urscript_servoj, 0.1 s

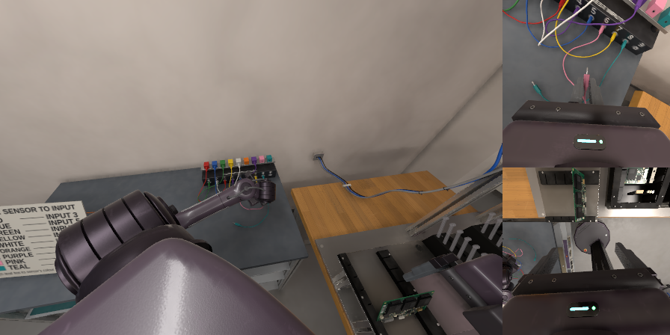R joints 148 46 -115 137 -74 39 -149, 325 -158 1248, 0 0 -100, -56 -83 0, 110. L joints -3 34 -12 108 -31 -87 125, 466 341 949, 30 44 -85, 94 -29 18, 11. Torso joints 879. Base. Head 42 45. Camera 115 55 1592, 52 47 -71, 67 -74 0
servoj([2.5763, 0.7971, -2.0133, 2.3837, -1.2951, 0.6845, -2.5919]) # right
rq_move(0) # right
servoj([-0.0475, 0.5876, -0.2034, 1.8878, -0.5409, -1.5204, 2.1847]) # left
rq_move(230) # left
set_torso([0.879])
set_base([0.000, 0.000, 0.0000])
set_head([0.7345, 0.7871])

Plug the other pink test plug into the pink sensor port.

servoj([2.5765, 0.7974, -2.0127, 2.3845, -1.2948, 0.6853, -2.5908]) # right
servoj([0.0952, 0.5471, -0.2060, 1.7842, -0.6083, -1.5329, 2.0376]) # left
rq_move(255) # left
